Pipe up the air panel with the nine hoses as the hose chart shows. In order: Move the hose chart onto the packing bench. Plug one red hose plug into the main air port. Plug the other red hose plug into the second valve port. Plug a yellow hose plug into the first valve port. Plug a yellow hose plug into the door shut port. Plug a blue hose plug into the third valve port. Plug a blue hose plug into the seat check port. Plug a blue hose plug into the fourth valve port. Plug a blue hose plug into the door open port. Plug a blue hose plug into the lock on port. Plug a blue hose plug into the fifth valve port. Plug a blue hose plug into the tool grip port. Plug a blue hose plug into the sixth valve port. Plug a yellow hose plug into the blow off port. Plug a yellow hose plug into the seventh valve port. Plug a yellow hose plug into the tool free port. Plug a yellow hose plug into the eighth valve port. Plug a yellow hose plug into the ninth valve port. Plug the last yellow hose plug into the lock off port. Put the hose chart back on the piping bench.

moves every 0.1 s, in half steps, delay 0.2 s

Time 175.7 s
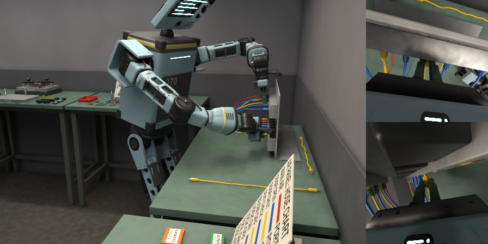C515 R600629656553547571489587452013e499584596 L606595678516599495476499403013e594526755

R529490478501508494500 L537496497
R529492478 L535496495499498491500
hold
R527492479
hold
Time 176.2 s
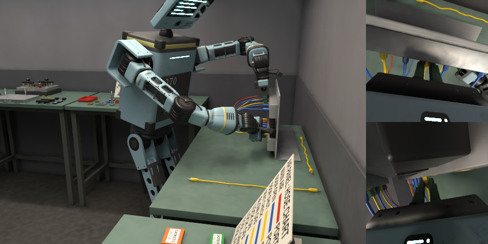C515 R601629655553546571489587452013e500584597 L606595678515599496477499403013e593526755

hold
R512496489501504497500 L515498497499498496500
R499500498501498502500 L497500499500500500500
R496502501 L496500501501500502500
L496500501
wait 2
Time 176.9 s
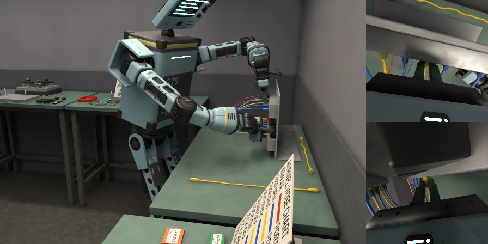C515 R601629655552547571488587452013e500584596 L606595678515599496477500403013e594525755

R496502501498498501520 L496500501501500502520
R496502501
hold
hold
hold
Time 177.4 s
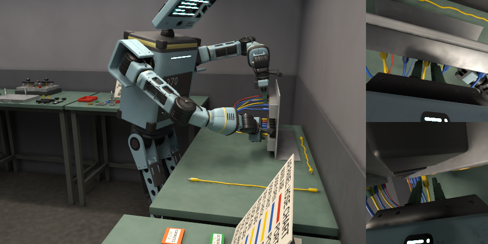C515 R600629655552547571489587451033e499584596 L605595679514599497477500403028e593525755

hold
R476482478500502500500e479486458 L487466502
R451466456500504500500e454474420 L474432505
R431454440501514502500e435458399 L471408515499498498500
R421454443502522503500e429438398 L472404526501496497500
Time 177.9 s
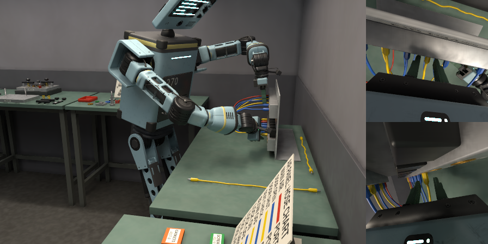C515 R597627652553547571488586451033e498583593 L604591679514599497477500403033e593524756

R423454450501520502500e437422410 L475414534501494497500
R433462461499514503500 L475438538499494498500
R442470464498512504500 L476456543499496498500
R449470467495510503500 L476460540501496497500
R456478477495506503500e476440475 L481472532
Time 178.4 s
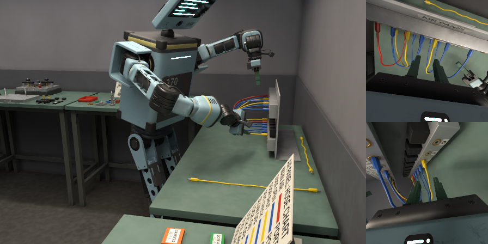C515 R578617639562549561478586454033e482566569 L596570687517599496481500402033e589516764

R466486482494506506500e461502481 L487482523500496500500
R472494480494508506500e458522485 L486488519e489494519
R477488480493506504500e462512487 L486486519501498497500
R474488483493504504500e466504489 L487486521501498497500
R474490483492506506500e471500488 L488490522
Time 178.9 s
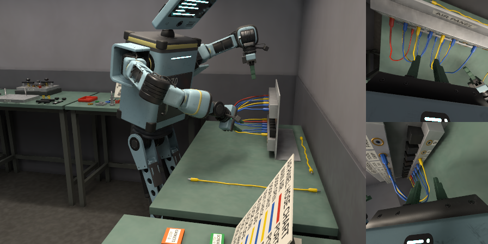C515 R568612632565554553471582451033e474555561 L591564695518598497483500401033e586515772

R474490483492506506500 L487488521500498500500
R459488472488510508500 L490490517
R427478448480516516500 L494494509500498500500
R398474431470522527500
R389472425466526535500e433438482
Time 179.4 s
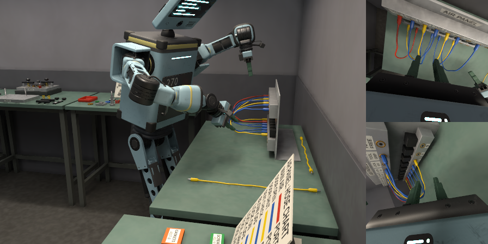C515 R560609627565561545464577447033e464555558 L589561699519598497485500401033e584514777

R392476428462530544500e460434491
R400476434461532553500e496436498
R407476440462532559500e524440503
R408476441463528563500e538444506
R406470443470522552500e511452505
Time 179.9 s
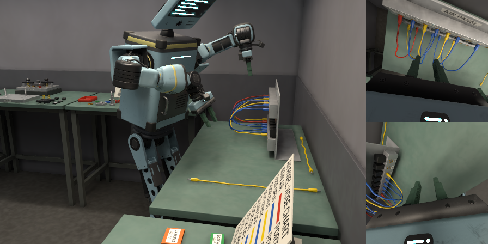C515 R530602607540592503426534442033e450541554 L588561700519598497486500401033e583514777

R406464443484512530500
R421470454
R457484476
R489496495499498503500
hold
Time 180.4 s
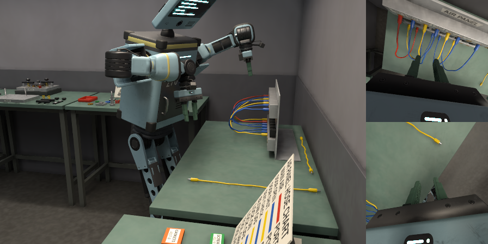C515 R507594593511598483413501450033e443532554 L588561700519598497486500401033e583514777

hold
hold
hold
R497500499 L497498499
L497498499
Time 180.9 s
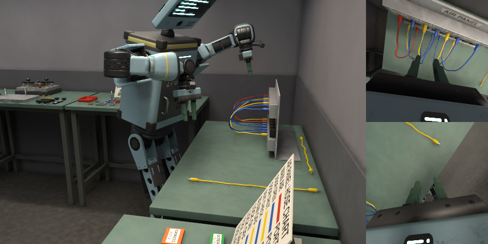C515 R507594593510598483414500450033e442532554 L588561700519598497486500401033e583514777

hold
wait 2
B501499500
B503495500
B505491500
B507487500
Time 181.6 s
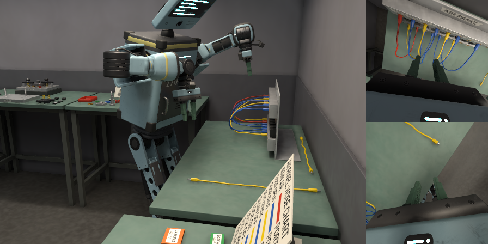C515 R507594593510598483414500450033e441532554 L588561700519598497486500401033e583514777

B510483500
B512479501
B514476501
B516474500
B517471500
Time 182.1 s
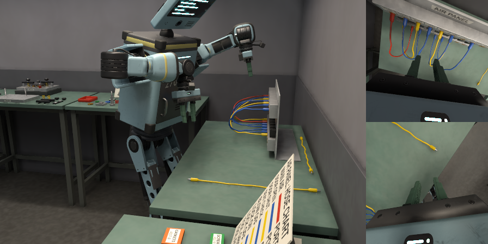C515 R506594584510598483414500449033e441532545 L587561691519598497486500401033e583514768

B519468500
B520466500
B521464500
B522463501
B522462501
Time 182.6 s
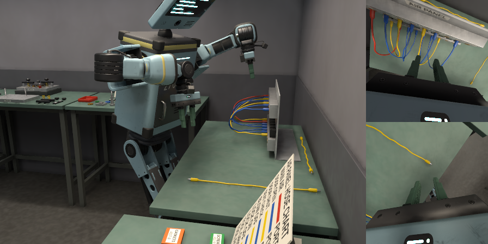C515 R505594566510598483414500449033e440532527 L586561672519598497486500401033e582514750

B523461500
B523461500
B522462500
B522462500
B522463500
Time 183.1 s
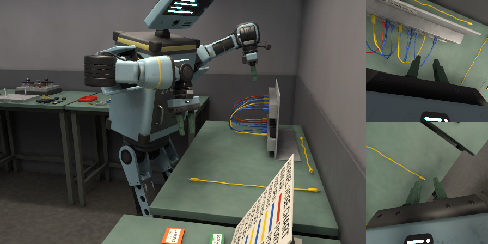C515 R504594541510598483414500449033e438532503 L585561648519598497486500401033e580514726

B521465501
B519467501
B518469500
B517471500
B515474500
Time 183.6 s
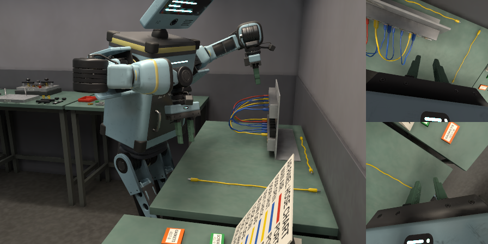C515 R503594519510598483414500449033e437532480 L583561626519598498486500401033e578514704

B514477500
B512481500
B509485500
B506488500
B504492500
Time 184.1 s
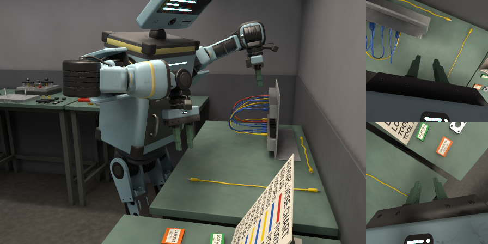C515 R502594503510598483414500449033e436532464 L582561610519598498486500401033e578514688

B503496500
hold
hold
hold
hold
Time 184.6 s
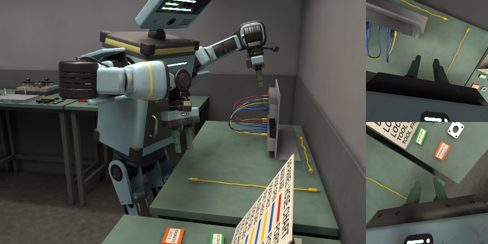C515 R502594499510598483414500449033e436532460 L582561606519598498486500401033e577514684

hold
hold
hold
hold
hold
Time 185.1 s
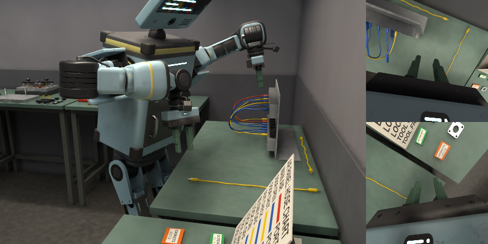C515 R502594499510598483414500449033e436532460 L582561606519598497486500401033e577514684

R499502503499528498500 L511522473
R500506507497556499500 L525546447
R502506506497570499500 L537564425501502497500
R501504504494576499500e545494503 L542572415498504494500
R499508513494578499500 L543576409497506492500
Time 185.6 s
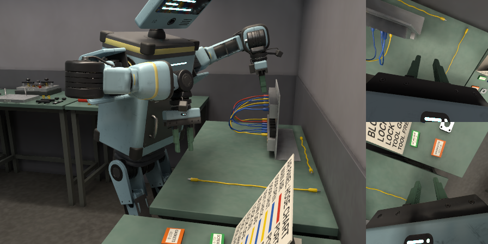C515 R502594500505598480404500473033e440532460 L586567599519598498486500401033e580514678

R501514526496578501500 L543576409498506489500e524516410
R506526549497580502500 L543576409499506491500e519520406
R512538569497580502500 L542578407497506492500e515530406
R519550590497578502500 L544578408
R522558608497578502500e617538550 L543576409497504495500
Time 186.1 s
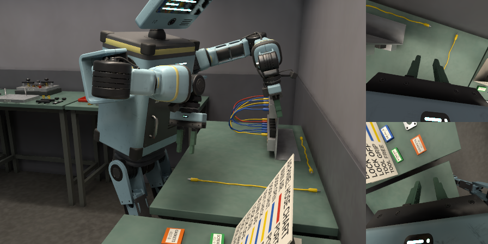C515 R502599508488597477411500545033e456532462 L597587575525597496481501402033e587519654

R522560613498578504500e610544557 L541576410498504494500
R522558613498578504500 L542574407497504492500
R523556610498580504500 L542576407497504495500
R522550605499580503500 L542572407497504495500
R519548590502578503500 L539572411498504494500
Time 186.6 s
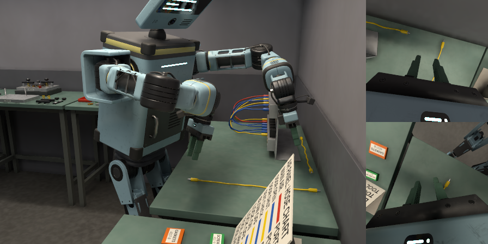C515 R508614537471595488462500593033e485543476 L608608550529595494479501402033e587531629

R515546574502574503500 L535572419497504492500
R511554545502554503500 L524572446
R504560521501532502500 L511570473498502497500
R502544506e498520504 L506546491
L503518498
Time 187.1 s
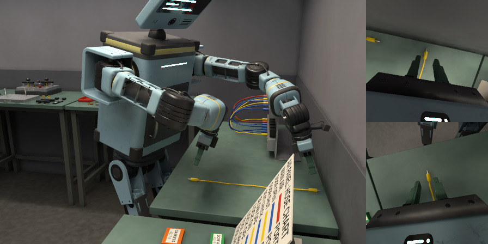C515 R513628556466594508522500597033e495558486 L617627531532594492476500403033e578549605

hold
hold
hold
R500500500
hold
R503500501 L502500499
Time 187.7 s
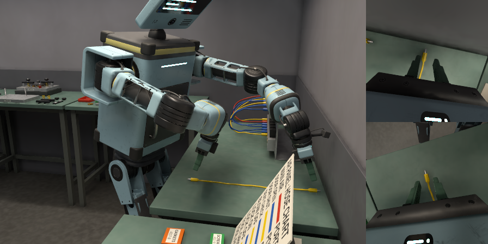C515 R513632556467594509525500597033e494560486 L618632531533594492476500403033e576553603

hold
R500500500500502500500 L502502499
R500500500
hold
R497512499500498500500 L499512503
R491536497500494500500 L502536506500496500500
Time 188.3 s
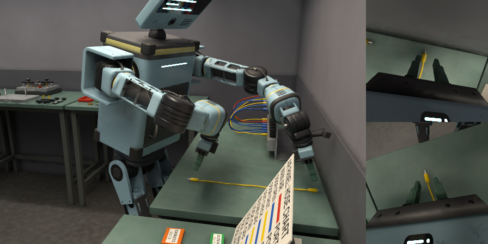C515 R513632556467594509526500596033e494560486 L618632531533594492476500403033e576553603

R488554496500494500500 L502554506500494500500
R492558498500496500500 L501558504
R497550499 L499548503
R500534500 L499534503
R500518500 L503518501
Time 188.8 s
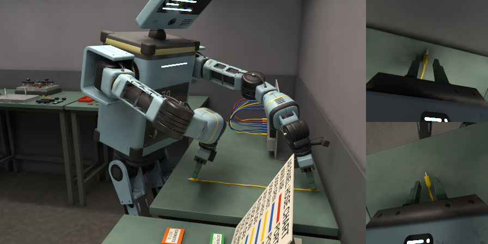C515 R511642556466594508523500597033e493566488 L618641532533594493478500402033e573560601

R500508500
hold
R500508500500500500467 L500508500500500500468
hold
hold
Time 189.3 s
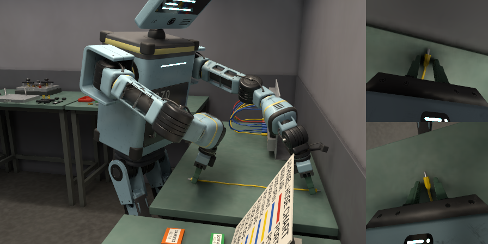C515 R511645556466594507523500597033e493568489 L618645532533594492478499402032e571563600

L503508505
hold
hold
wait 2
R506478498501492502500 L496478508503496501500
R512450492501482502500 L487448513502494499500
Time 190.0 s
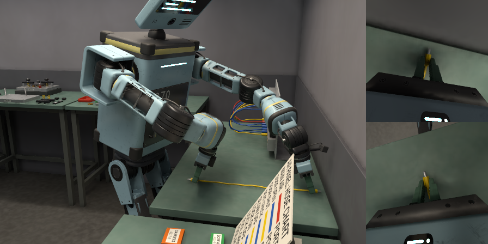C515 R511645556467594507523501597013e493568488 L618645531534594491478499402013e571563600

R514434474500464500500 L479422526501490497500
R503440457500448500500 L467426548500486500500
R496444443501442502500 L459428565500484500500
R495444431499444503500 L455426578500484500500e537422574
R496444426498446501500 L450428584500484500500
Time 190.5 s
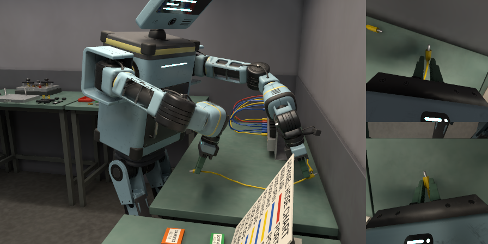C515 R513633549465594497492500600013e495560487 L612630539535593495487499401010e580550609

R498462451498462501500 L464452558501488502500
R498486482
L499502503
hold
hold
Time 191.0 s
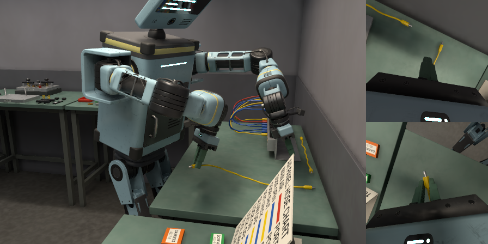C515 R512623537467593486461500592013e492549481 L604618553536593498496499400000e586536624

L498500501
R500500500 L500500500500500500532
hold
hold
hold
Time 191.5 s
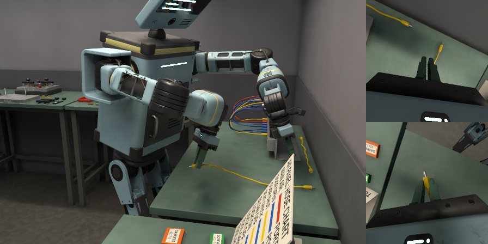C515 R512623537467593486461500592013e492549481 L604617553536593498496500400006e586536624

hold
hold
L491502501
L464502507500502500500
L455504504500504500500
L502514474500508500500
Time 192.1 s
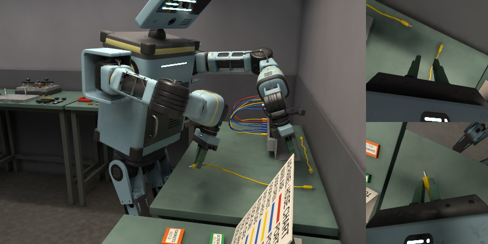C515 R512623537467593486461500592013e492549481 L603618553536593498496500400032e586536624

L558524442501512502503
L582528429502514503500
L578532434501514502500
L549548458
L518556483498504501500
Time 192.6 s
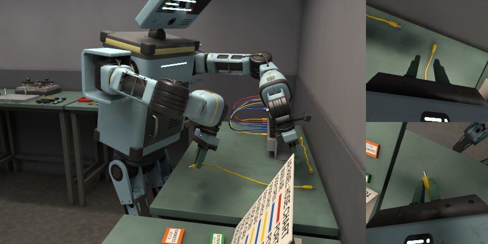C515 R512623537467593486461500592013e492549481 L609622544534594496488500401035e584541616

L505538497
hold
L500502500
hold
L500506500
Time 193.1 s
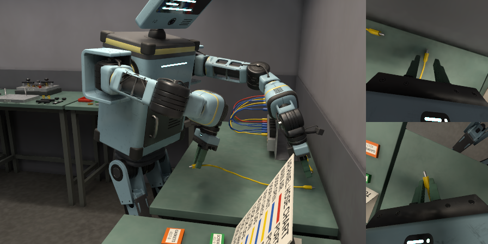C515 R512623537467593486461500592013e492549481 L615631538533594494484500401035e580550610

L502528499500502500500
L502552499
L500562500
L500552500
L498538501
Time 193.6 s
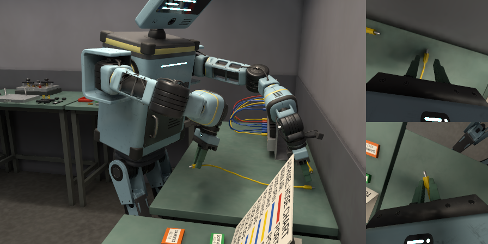C515 R512623537467593486461500592013e492549481 L615637538533594494483500401035e579554608

L500522500
L500510500
hold
hold
L500508500502500499465
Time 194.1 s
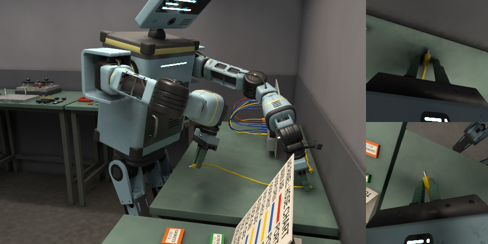C515 R512623537467593486461500592013e492549481 L615645538534594494483500401035e576559606

hold
hold
hold
hold
hold
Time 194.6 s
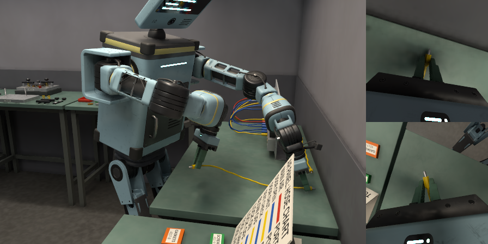C515 R512623537467593486461500592013e492549481 L615645537534594493483499402013e576559606

hold
R509468499500492500500 L492474510503498501500
R516440494500482500500 L481446515503494501500
R510448479500470500500 L467434534499488498500
R496480462500458500500 L449456565498482501500
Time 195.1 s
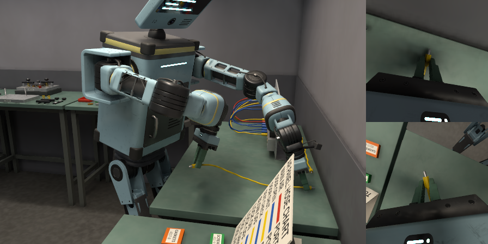C515 R512621537467593485459500591013e492548481 L614644538534594495483500401013e577558607

R492498452500452500500 L438466584500480500500e535446571
R492504448499450498500 L431466594501480502500e529448569
R495506446500450500500 L422468600501480502500
R499504448500450500500 L417468599501480502500
R504504452500448500500 L411466593500478500500
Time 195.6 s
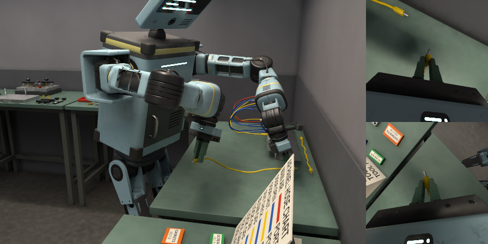C515 R513614527476594474428500569013e487541477 L601631555535594499498499400013e586543623

R506504458500442500500 L408464590500476500500
R505502468502434499500 L413466579501474502500
R501502483502428499500e473480484 L426468561501472502500e500484514
R494502494500438500500 L429470549501476502500e498484501
R490502499500464500500 L429468545502484499500
